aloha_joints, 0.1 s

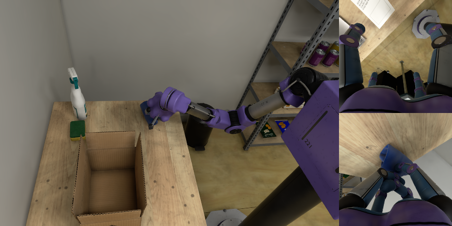R joints 20 16 105 47 -156 132, 566 -486 70, 10 -55 -83, 15 -82 55, 0, tips 0 22 145, 13 -2 180, 0 -24 105, -14 2 180. L joints -1 137 118 -70 81 -93, 444 405 299, 0 0 -100, 0 -100 0, 195, tips 0 110 179, 110 0 179, 0 -110 179, -110 0 179. Camera 781 300 940, -24 -64 -73, -97 21 13
[-0.025, 2.394, 2.055, -1.223, 1.418, -1.629, 1.00, 0.000, 0.110, 0.179, 0.110, 0.000, 0.179, 0.000, -0.110, 0.179, -0.110, 0.000, 0.179, 0.355, 0.274, 1.831, 0.816, -2.715, 2.296, 0.00, 0.000, 0.022, 0.145, 0.013, -0.002, 0.180, 0.000, -0.024, 0.105, -0.014, 0.002, 0.180]

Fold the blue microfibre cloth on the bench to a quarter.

[-0.025, 2.393, 2.055, -1.224, 1.419, -1.629, 1.00, 0.000, 0.110, 0.179, 0.110, 0.000, 0.179, 0.000, -0.110, 0.179, -0.110, 0.000, 0.179, 0.365, 0.308, 1.778, 0.956, -2.707, 2.355, 0.00, 0.000, 0.029, 0.137, 0.006, 0.000, 0.175, 0.000, -0.025, 0.111, -0.006, 0.000, 0.175]
